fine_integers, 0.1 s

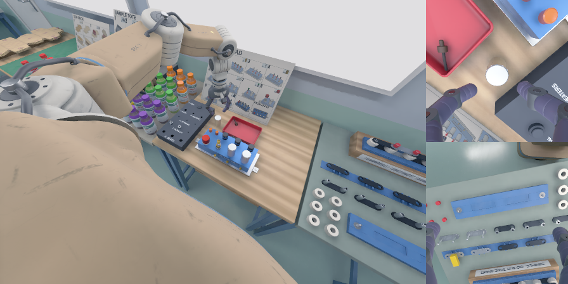R 452 -432 275, 0 0 -100, 0 100 0, 126, tips 0 -74 146, 0 74 147. L 476 410 54, 0 0 -100, -87 49 0, 46, tips 0 32 146, 0 -31 147. Base. Head 44 55. Camera 70 50 573, 41 40 -82, 70 -72 0
45198,-43219,27503,-5,-31392,-1,12610,0,-7438,14612,0,7362,14674,47575,41038,5426,-15901,27089,-2,4583,0,3163,14618,0,-3079,14662,0,0,0,7691,9615

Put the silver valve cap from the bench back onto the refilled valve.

45181,-43192,27514,-2,-31400,-4,12610,0,-7436,14613,0,7360,14675,47597,41129,4057,-18158,25662,1,4609,0,3185,14607,0,-3090,14655,-3,0,-1,7687,9613
